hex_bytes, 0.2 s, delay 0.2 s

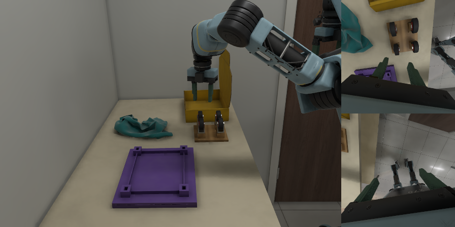R 581 261 1089, 0 100 0, 92 0 40, 110. L 110 394 1086, 0 100 0, 91 0 -41, 52. Base. Camera 581, -2 39 92, 100 5 0

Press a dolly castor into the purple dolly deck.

8008008008008008000008127D493C81081063786F800800800
